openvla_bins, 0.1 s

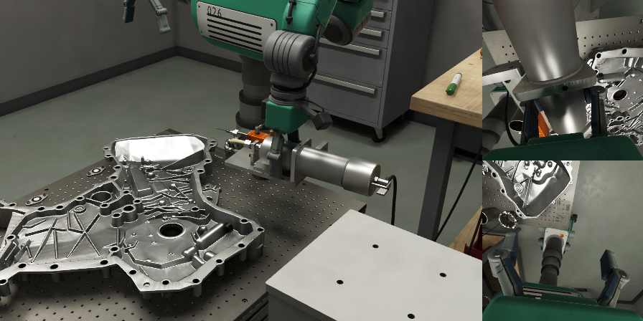R -220 -308 1329, 0 88 48, -72 -33 61, 116. L 80 10 1086, -3 90 44, -53 36 -77, 46. Camera 669, 0 -88 -48

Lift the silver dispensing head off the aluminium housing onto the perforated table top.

128 128 128 128 128 128 255 134 138 137 128 127 128 85
